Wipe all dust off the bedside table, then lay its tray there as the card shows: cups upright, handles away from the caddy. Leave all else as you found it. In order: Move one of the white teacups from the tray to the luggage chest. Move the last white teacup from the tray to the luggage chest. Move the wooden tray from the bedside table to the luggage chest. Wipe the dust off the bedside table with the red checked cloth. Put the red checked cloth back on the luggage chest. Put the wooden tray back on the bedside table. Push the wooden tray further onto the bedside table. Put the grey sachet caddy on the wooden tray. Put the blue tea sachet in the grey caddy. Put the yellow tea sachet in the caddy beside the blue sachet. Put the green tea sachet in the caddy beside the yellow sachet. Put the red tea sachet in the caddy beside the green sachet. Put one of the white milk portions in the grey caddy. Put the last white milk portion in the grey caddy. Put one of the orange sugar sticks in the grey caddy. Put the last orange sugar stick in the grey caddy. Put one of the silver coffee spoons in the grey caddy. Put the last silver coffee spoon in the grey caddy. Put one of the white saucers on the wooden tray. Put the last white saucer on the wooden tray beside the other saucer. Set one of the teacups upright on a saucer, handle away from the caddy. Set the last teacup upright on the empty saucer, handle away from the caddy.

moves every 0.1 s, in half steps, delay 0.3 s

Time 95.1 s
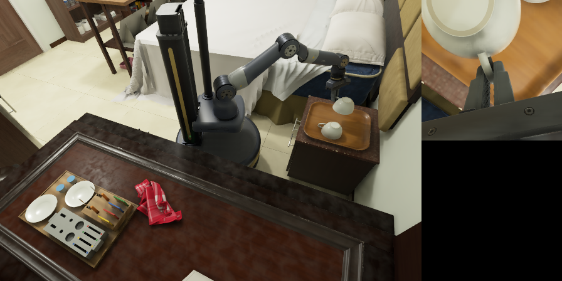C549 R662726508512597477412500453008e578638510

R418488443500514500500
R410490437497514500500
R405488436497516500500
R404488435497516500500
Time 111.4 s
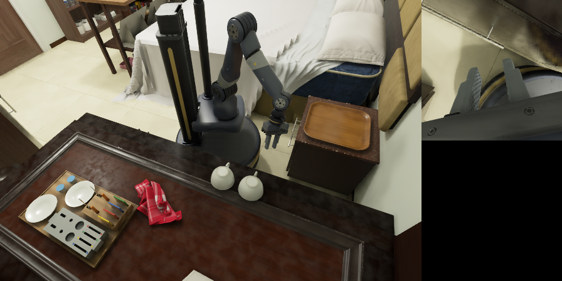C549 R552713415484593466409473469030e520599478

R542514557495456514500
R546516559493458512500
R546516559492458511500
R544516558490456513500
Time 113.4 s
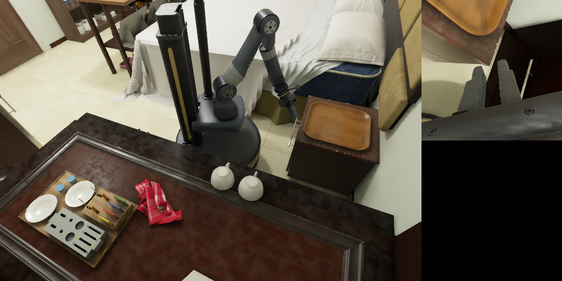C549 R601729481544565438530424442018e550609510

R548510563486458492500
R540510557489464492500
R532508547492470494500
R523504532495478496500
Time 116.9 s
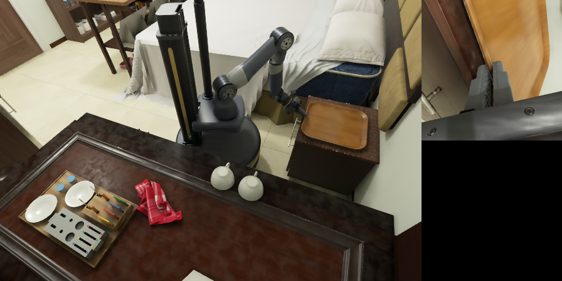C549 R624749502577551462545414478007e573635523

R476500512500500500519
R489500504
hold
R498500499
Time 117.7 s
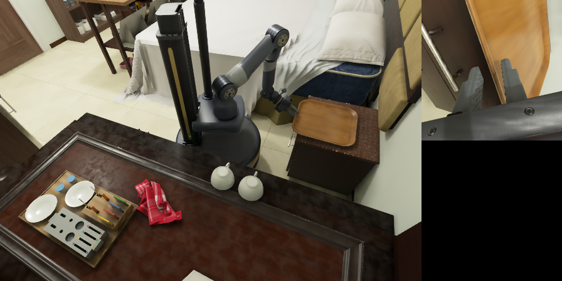C549 R613749508577550462545414478026e570635531

R517506490498500493500
R520506490496500492500
R520508490496500492500
R518508489498500493500
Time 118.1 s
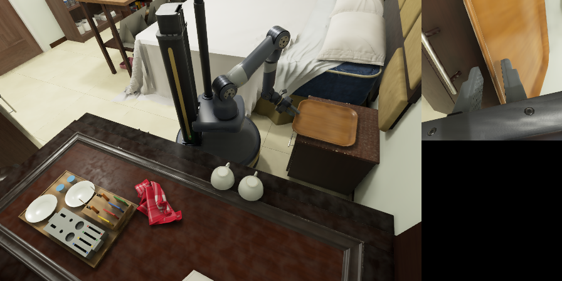C549 R615750506579548461543412478026e571637531

R513504492498500496500
R507500498
R500500500498500499474
R497504500
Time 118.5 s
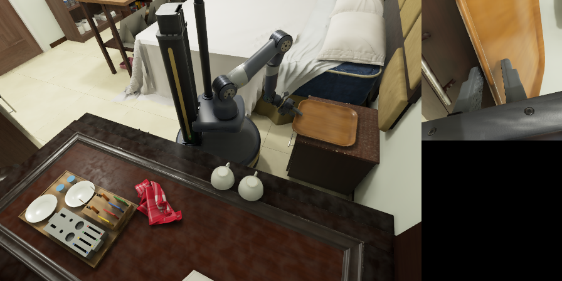C549 R619752504581543460538410480026e575642530

R497506500
hold
hold
hold
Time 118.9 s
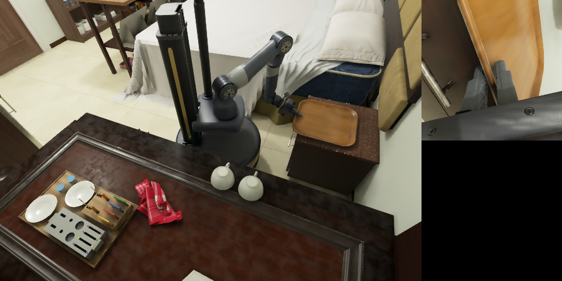C549 R619753504581542460538409481011e576643530

R500494500
R500482500
R501468498
R501458498
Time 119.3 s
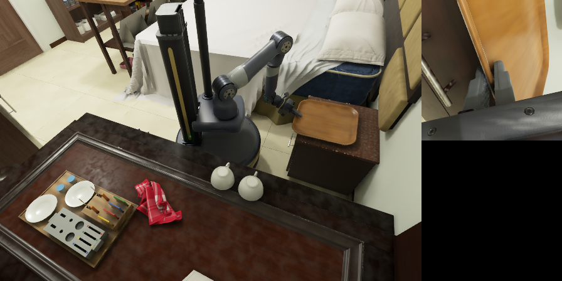C549 R619753505581543460539410481009e576643530

R498458499498500493500
R498464499
R500474500498500493500
R500486500
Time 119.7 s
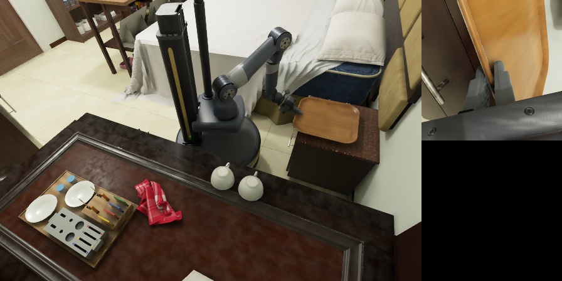C549 R619747505580544460540410480009e573637528

hold
hold
R500478497
R499458494498502496500
R502432491498504496500
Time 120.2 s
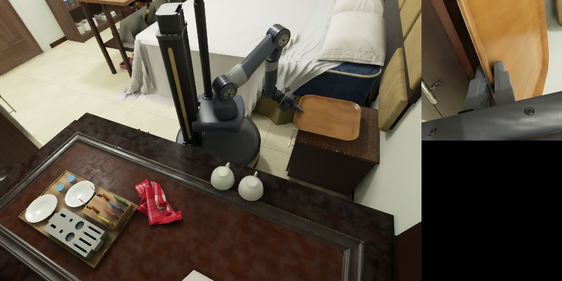C549 R619743505581543460539410481009e570633528

R501416488498504496500
R496400485498506496500
R491394478498508496500
R486394462500512497500
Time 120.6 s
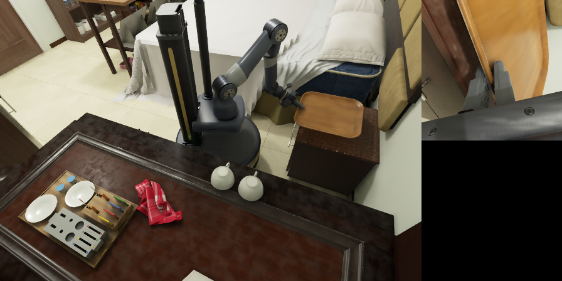C549 R619733503580544459539410480009e565626525

R482400447500516497500
R476412429499522494500
R471430418496526495500
R471448406498530496500
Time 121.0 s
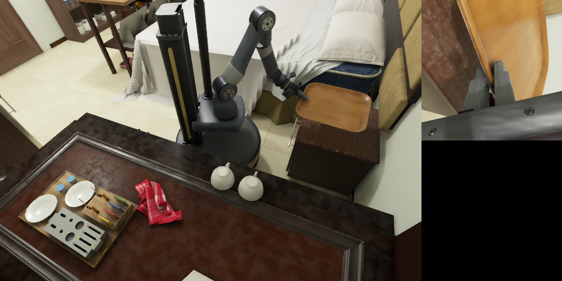C549 R616710495574547452539412475009e541605513

R471460398498532496500
R469472392496534495500
R465482389495534496500
R467490388495532496500
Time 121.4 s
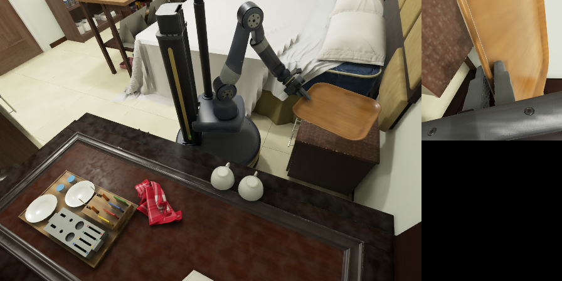C549 R611699478564547439534412467009e531600506

R469492387495534496500
R472494387497534498500
R474496391497532498500
R477498388495532496500
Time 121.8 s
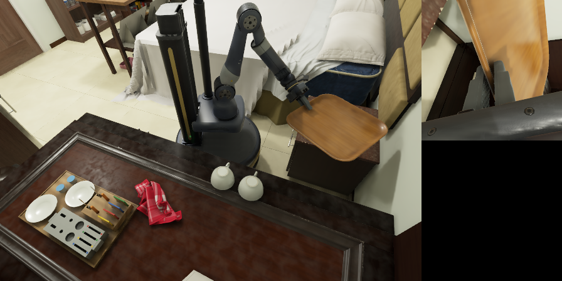C549 R604696454547547425524412459009e529599500

R479500387494532498500
R484500388494532498500
R489498392494532498500
R490500390496532499500
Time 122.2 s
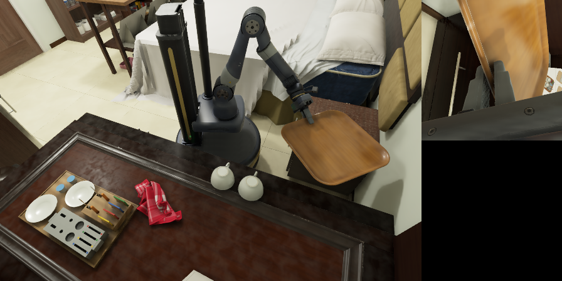C549 R598697427524548416511412453009e535601490

R492500387496530499500
R495500389494530498500
R500500390493530500500
R500502393494528501500
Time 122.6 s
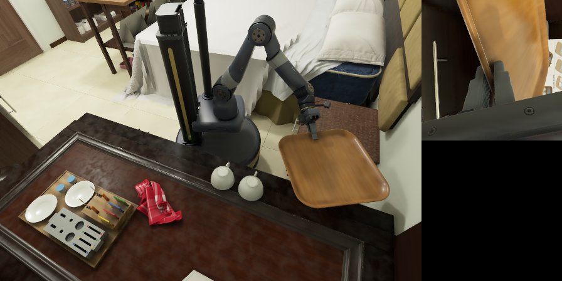C549 R596697406505549413501413451009e541605482

R499504392494528501500
R500506393493530500500
R504506395493528500500
R501512398494524501500
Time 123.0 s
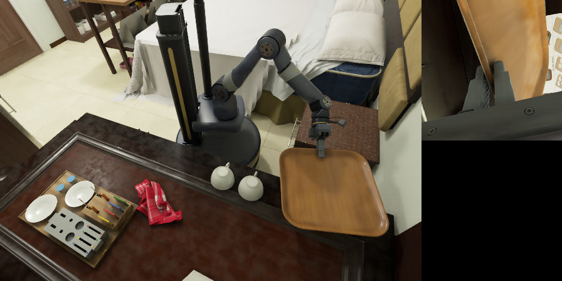C549 R596698382485549414490413452009e549614470

R500520407494520501500
R497538428493514502500
R491552446493508502500
R488560466
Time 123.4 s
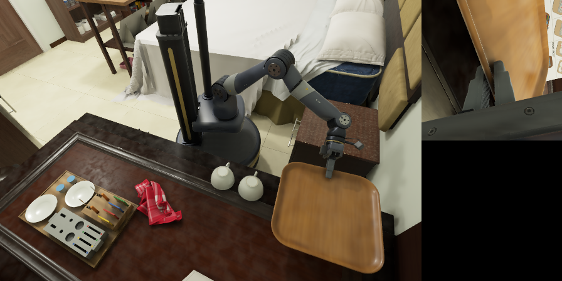C549 R596701360467550420479413455009e557628455

R490556477
R492546487
R495530494
R498512499
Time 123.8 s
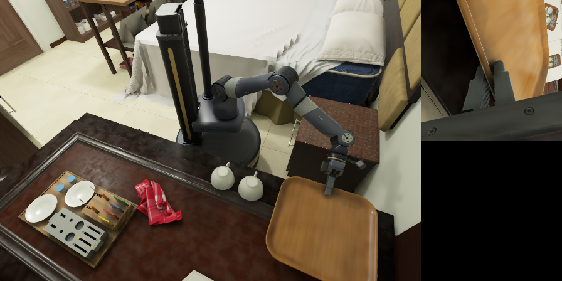C549 R594713350463549421477413457009e561642446

hold
R502496501496500502500
R502496501496500502500
hold
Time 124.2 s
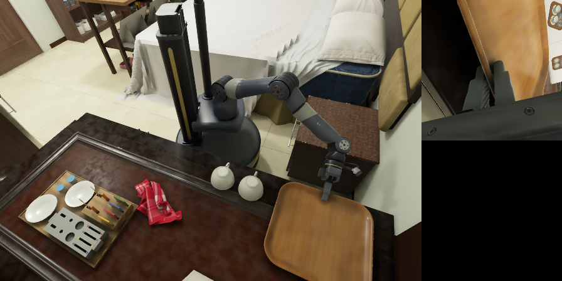C549 R593720348463548421478412457009e562647443

R499494502495500504500
hold
R500496500499500502514
R500494500
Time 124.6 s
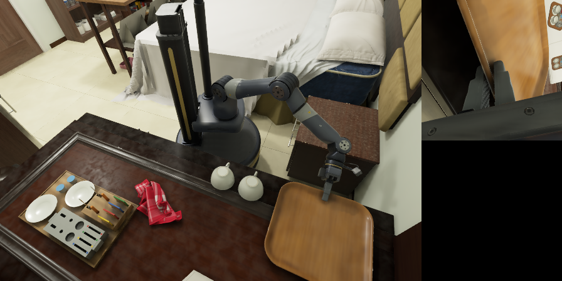C549 R594720348462548421478412457009e562648443

R499494502
hold
R503494510499500502500
R509484522
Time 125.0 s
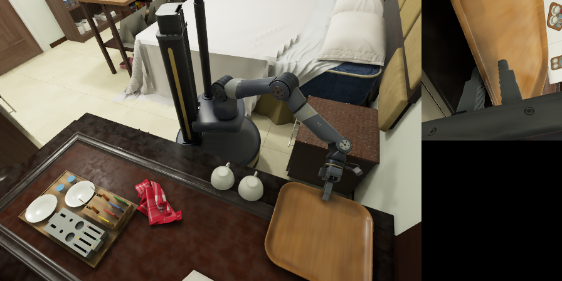C549 R594719348462548421479412457023e562648443

R515468534
R520454543
R522430544
R517404538
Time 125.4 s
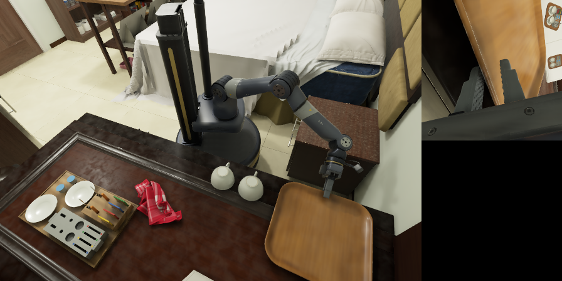C549 R596716352462547420480412458023e563645446

R486400529504502498500
R437422518512504494500
R397446508517508490500
R378468503520508490500
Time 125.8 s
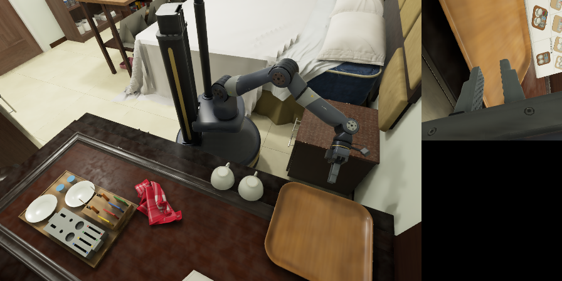C549 R599700360462547420480412458023e562637452

R372482504520508490500
R372486504518508489500
R370486503518510489500
R370488500521510488500
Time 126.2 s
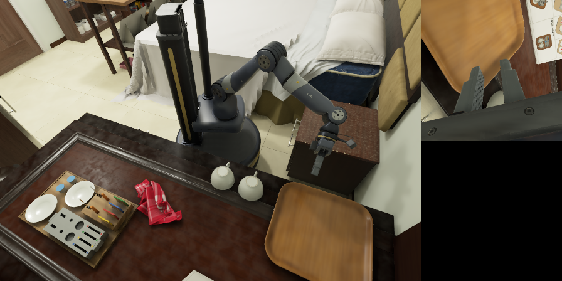C549 R577690361462559429472419448023e547620456

R367492501521508488540
R367494501520508487540
R369498502520508487540
R367504501520508487540
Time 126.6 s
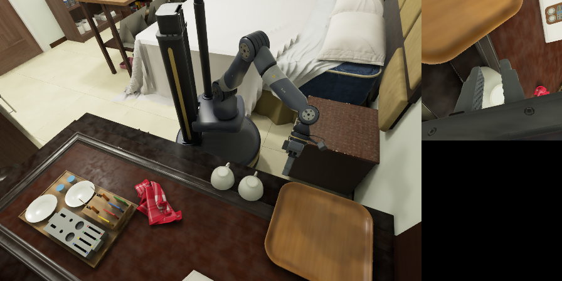C549 R545688361464573443461432438027e526607459

R369506502517510488540
R369504502517510488540
R367504501518508486537
R369506502518508486500
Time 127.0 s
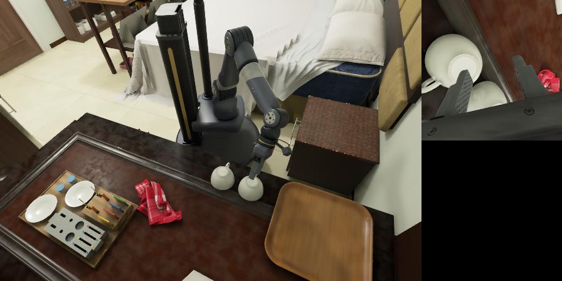C549 R520689361468583454452444432058e515604460

R369508502518508486500
R370512500517508488500
R372516501517508488500
R373518500518508486500
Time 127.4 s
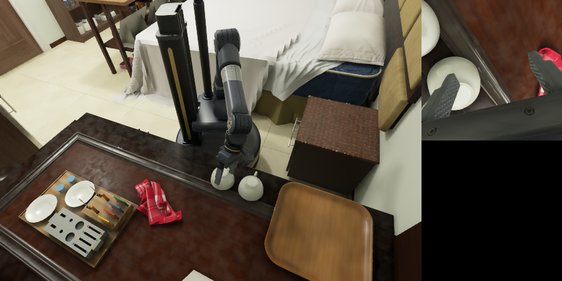C549 R491690361475591468443459429094e504604458

R373522500516508485500
R372526497515508486500
R376528499515508486500
R382530501515508486500
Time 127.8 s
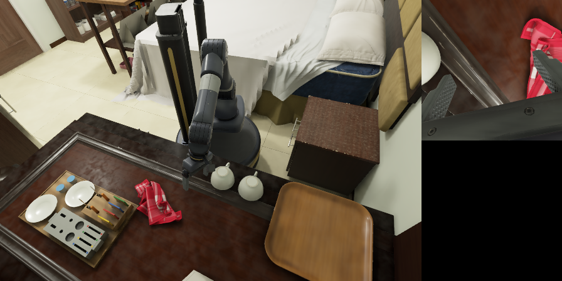C549 R463694360484597482435475428100e492609451

R390528503512508487500
R408524503511506488500
R429516502509504492500
R450512500506504495500
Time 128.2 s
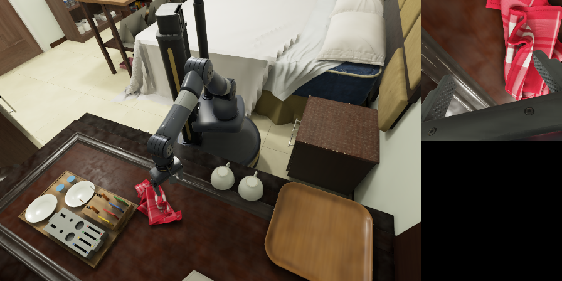C549 R437700360494600494429491430100e476621440

R472506501
hold
hold
R501498498500500500500
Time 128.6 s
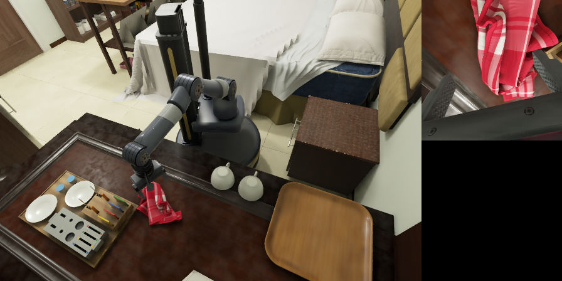C549 R422704360500600500426500432100e464634433

hold
R502498501
hold
R500500500
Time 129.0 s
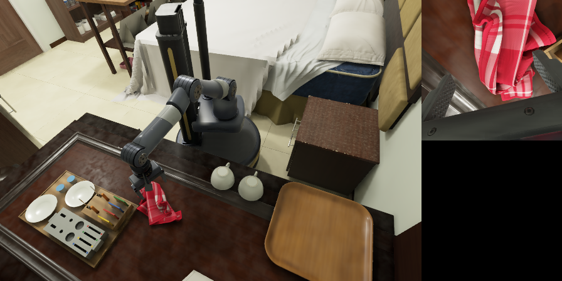C549 R422704360500600500426501432100e463635433

R496510495
R491524488
R486540479
R482552474
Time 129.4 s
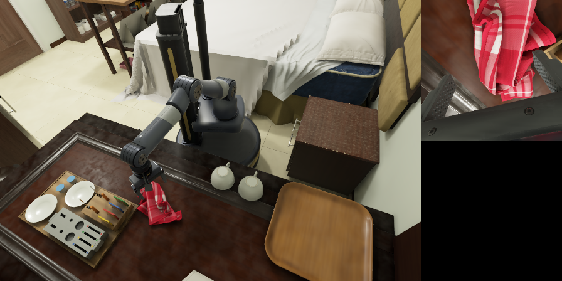C549 R422704360500600500426500432100e463635433

R484560478
R487560488
R494550495
R498532499
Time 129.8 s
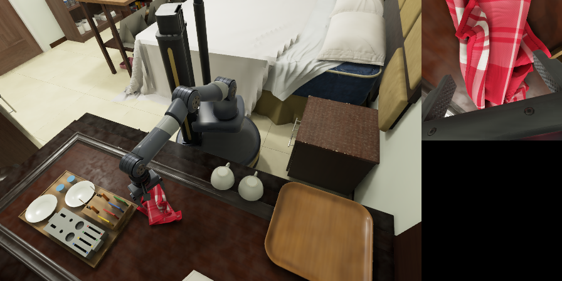C549 R418714355500600501426501432100e460644428

R503514500
hold
R503502502
R502502501500500500490
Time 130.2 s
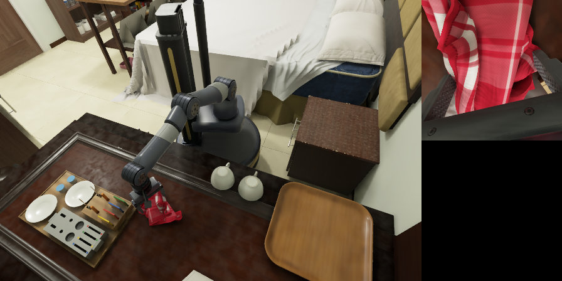C549 R417723354500600500426500432100e458651426

R502502501500500500490
R503502502501500498490
R503500502501500498490
R503500502501500498490
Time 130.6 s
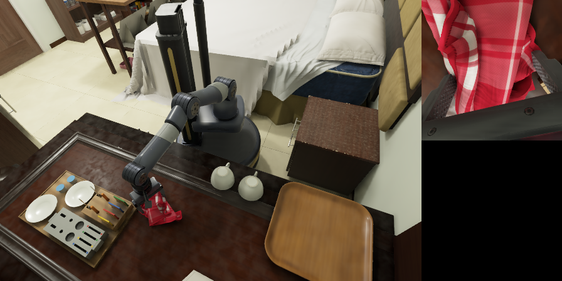C549 R417723353499600500426499433093e459651426

R503502502501500498490
R503502502500500500490
R503502502500500500490
R503502502501500498490
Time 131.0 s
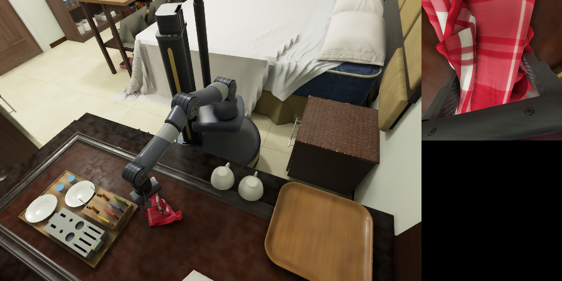C549 R417723353500600500426500433074e459651426

R502500501501500498490
R500502503501500498490
R502502504500500500490
R503502502500500500490
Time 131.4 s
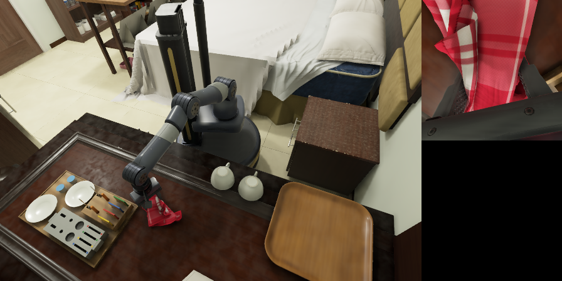C549 R417723353500600500426500433055e459651426

R503502502501500498490
R503500502501500498490
R503502502500500500490
R502502501500500500490
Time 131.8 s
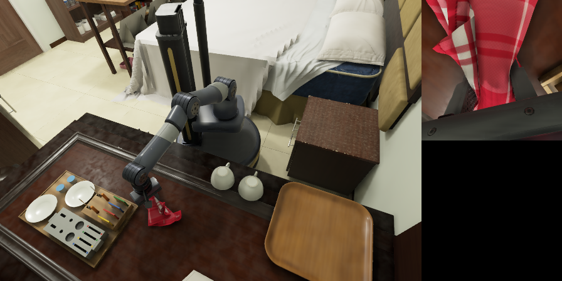C549 R417723354500600500426499433035e459650426

R502502501501500498490
R502502501501500498490
R503502502500500500493
R503502502500500500493
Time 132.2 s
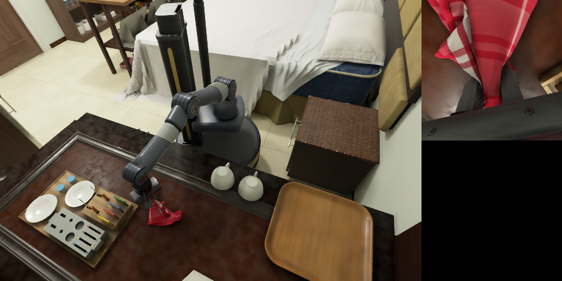C549 R417723353500600500426500432017e459650426

R503502502500500500494
R502504501501500498494
R502504501501500498494
R503500502
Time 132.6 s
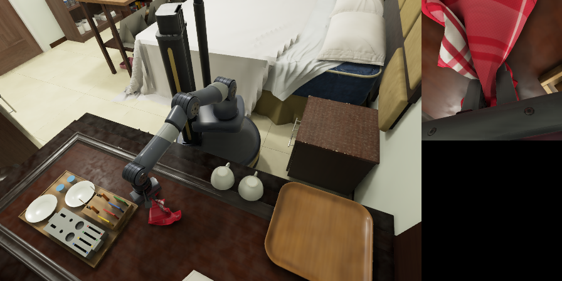C549 R417723354500600500426500432012e459650426

R503486502
R503466502
R505438506
R509416514
